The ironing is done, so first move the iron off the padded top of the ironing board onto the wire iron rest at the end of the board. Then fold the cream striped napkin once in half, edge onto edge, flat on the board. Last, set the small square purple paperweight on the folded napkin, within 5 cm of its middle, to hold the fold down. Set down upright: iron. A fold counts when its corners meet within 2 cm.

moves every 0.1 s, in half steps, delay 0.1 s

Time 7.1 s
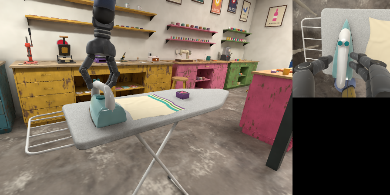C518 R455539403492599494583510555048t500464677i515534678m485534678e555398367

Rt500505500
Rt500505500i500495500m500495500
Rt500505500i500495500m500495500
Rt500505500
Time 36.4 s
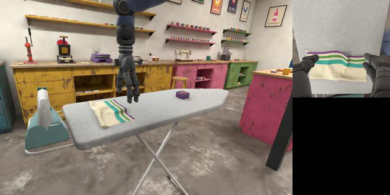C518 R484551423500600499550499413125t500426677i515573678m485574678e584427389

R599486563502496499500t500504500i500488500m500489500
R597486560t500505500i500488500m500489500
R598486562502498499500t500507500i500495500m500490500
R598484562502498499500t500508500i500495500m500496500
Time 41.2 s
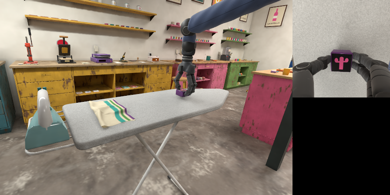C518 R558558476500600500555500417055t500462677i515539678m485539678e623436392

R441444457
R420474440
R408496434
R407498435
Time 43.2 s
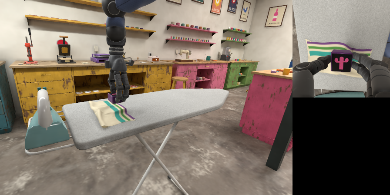C518 R466555414501600500555500417055t500462677i515539678m485539678e562421382

R472538479
R490532490
R500518497
hold
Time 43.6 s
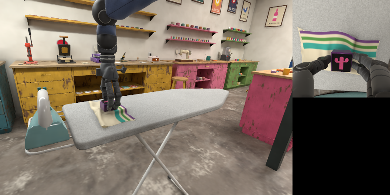C518 R462562411501600500555500417055t500462677i515539678m485539678e557424381

hold
R502494496
hold
hold
R502496499
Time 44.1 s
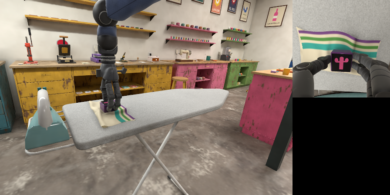C518 R462562411500600500555500417055t500462677i515539678m485539678e557424381

hold
R500496497
hold
R502496499
R502496499
R502498499
R502500496
R502502496
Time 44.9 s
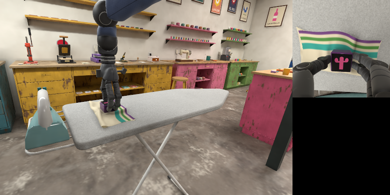C518 R462563411500600500555500417055t500462677i515539678m485539678e557425381

R502504496
R502504499
R502504499
R502504499
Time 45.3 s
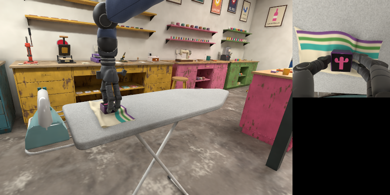C518 R462564411500600500555500417055t500462677i515539678m485539678e557426381

R502504496
R503496498
R502496499
hold
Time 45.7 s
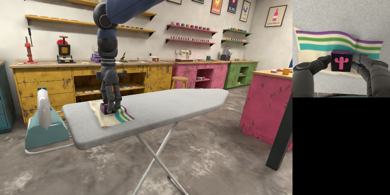C518 R462565411500600500555500417055t500462677i515539678m485539678e556426381

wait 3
Rt500512497i500490498m500490498
Rt500505499i500496499m500496499
Rt500499500i500501500m500501500
Rt500498500i500502500m500502500
Rt500497500i500503500m500503500
Rt500496500i500504500m500504500
Rt500488500i500511500m500511500
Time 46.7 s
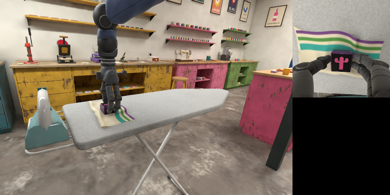C518 R462565411500600500555500417060t500459677i515541678m485542678e556426381

Rt500487500i500511500m500511500
hold
Rt500496500
R502494496
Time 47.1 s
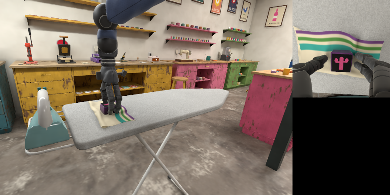C518 R462565411500600500555500417084t500446677i515552678m485552678e556426381

R502484496
R502468499
R502446499
R506426498
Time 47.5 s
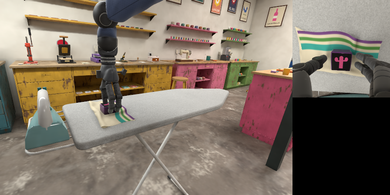C518 R462561411500600500555500417085t500446677i515553678m485553678e558423381

R519414506
R534410515
R550418527
R561426532e552484509
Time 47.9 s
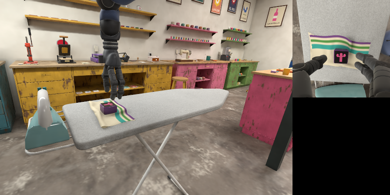C518 R466544414499600500555500417085t500446677i515553678m485553678e567415381

R565438534
R560446530
R544458522
R530470513
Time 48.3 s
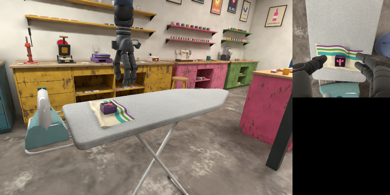C518 R479532421499600500555500417085t500446677i515553678m485553678e579412383

R516484505
hold
hold
hold
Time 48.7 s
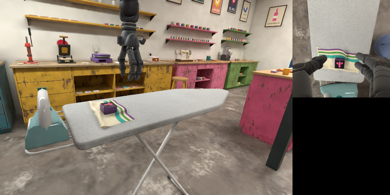C518 R481530422500600500555500417085t500446677i515553678m485553678e581411383

hold
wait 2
R499494496
hold
hold
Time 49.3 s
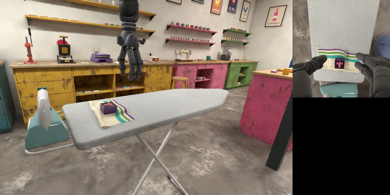C518 R481529422500600500555500417085t500446677i515553678m485553678e580411382

hold
R502496496
hold
hold
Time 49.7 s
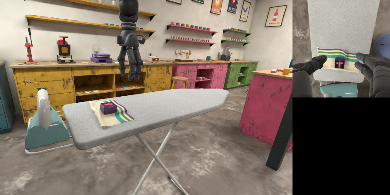C518 R481529422500600500555500417085t500446677i515553678m485553678e580411382

hold
hold
hold
hold
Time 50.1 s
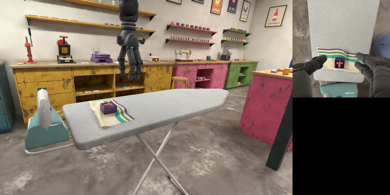C518 R481529422500600500555500417085t500446677i515553678m485553678e580411382

done
